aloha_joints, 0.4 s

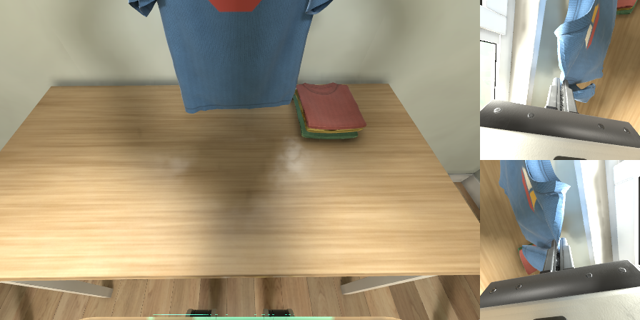R joints 134 26 -118 75 -66 59 -50, 603 -119 1274, 59 21 -78, 80 0 60, 3. L joints 135 30 -119 77 -67 59 -52, 602 144 1274, 59 -21 -78, -79 0 -61, 3. Torso joints 461. Base. Head 0 54. Camera 113 0 1323, 58 0 -81, 0 -100 0
[2.353, 0.518, -2.081, 1.341, -1.164, 1.032, -0.907, 0.03, 2.342, 0.457, -2.067, 1.314, -1.160, 1.035, -0.869, 0.03, 0.461, 0.000, 0.000, 0.000, -0.001, 0.950]

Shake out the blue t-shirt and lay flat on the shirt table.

[2.210, 0.430, -2.072, 1.138, -1.228, 0.897, -0.994, 0.05, 2.203, 0.371, -2.064, 1.109, -1.227, 0.907, -0.958, 0.05, 0.461, 0.000, 0.000, 0.000, -0.001, 0.949]
